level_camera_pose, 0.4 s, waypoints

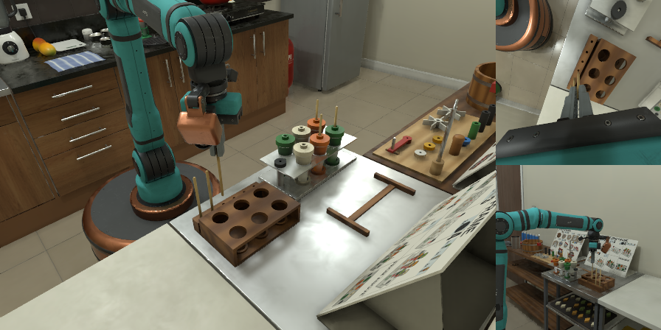R -86 384 625, 0 100 0, 98 0 -20, 5. Camera 570, -3 56 83, 100 5 0
R479596406500600500598500480005

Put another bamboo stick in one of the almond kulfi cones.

R504580431500600500598500480000
